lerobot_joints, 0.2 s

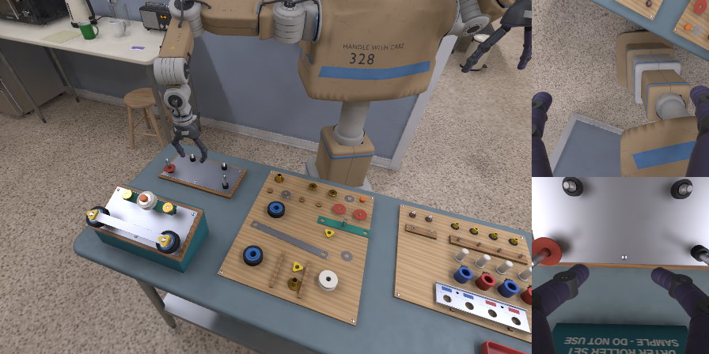R joints 76 106 -100 101 -66 -1 22, 144 -616 997, -1 0 -100, 47 88 -1, 58, tips 0 -38 146, 0 37 146. L joints 149 27 -102 113 -85 53 -97, 282 200 1340, 0 0 -100, 0 -100 0, 126, tips 0 75 146, 0 -74 147. Torso joints 664. Base. Camera 915 -449 1653, -70 8 -71, 11 99 0
{"right_j1.pos": 75.6, "right_j2.pos": 106.2, "right_j3.pos": -100.1, "right_j4.pos": 101.0, "right_j5.pos": -65.8, "right_j6.pos": -0.9, "right_j7.pos": 22.3, "right_grip.pos": 46, "right_thumb_x.pos": 0.0, "right_thumb_y.pos": -37.8, "right_thumb_z.pos": 145.9, "right_index_x.pos": 0.0, "right_index_y.pos": 37.1, "right_index_z.pos": 146.3, "left_j1.pos": 148.6, "left_j2.pos": 27.0, "left_j3.pos": -102.4, "left_j4.pos": 113.2, "left_j5.pos": -84.7, "left_j6.pos": 53.5, "left_j7.pos": -97.2, "left_grip.pos": 100, "left_thumb_x.pos": 0.0, "left_thumb_y.pos": 74.6, "left_thumb_z.pos": 146.0, "left_index_x.pos": 0.0, "left_index_y.pos": -74.0, "left_index_z.pos": 146.6, "t1.pos": 663.9, "forward.pos": 0.0, "left.pos": 0.0, "turn_left.pos": 0.0}

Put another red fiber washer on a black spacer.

{"right_j1.pos": 76.6, "right_j2.pos": 104.3, "right_j3.pos": -99.9, "right_j4.pos": 108.8, "right_j5.pos": -67.3, "right_j6.pos": -3.9, "right_j7.pos": 28.0, "right_grip.pos": 46, "right_thumb_x.pos": 0.0, "right_thumb_y.pos": -37.7, "right_thumb_z.pos": 145.9, "right_index_x.pos": 0.0, "right_index_y.pos": 37.1, "right_index_z.pos": 146.4, "left_j1.pos": 148.7, "left_j2.pos": 26.9, "left_j3.pos": -102.4, "left_j4.pos": 112.9, "left_j5.pos": -84.8, "left_j6.pos": 53.6, "left_j7.pos": -97.3, "left_grip.pos": 100, "left_thumb_x.pos": 0.0, "left_thumb_y.pos": 74.6, "left_thumb_z.pos": 146.0, "left_index_x.pos": 0.0, "left_index_y.pos": -74.0, "left_index_z.pos": 146.6, "t1.pos": 663.0, "forward.pos": 0.0, "left.pos": 0.0, "turn_left.pos": 0.0}
